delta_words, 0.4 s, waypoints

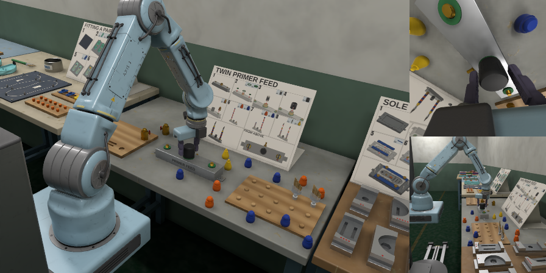R 6 598 1027, 0 100 0, -82 0 -57, 50. Base. Camera 662, 3 47 88, 100 -7 0

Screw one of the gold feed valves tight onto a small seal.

R left 3 up 41 away 2 tipaway 0 B500500500
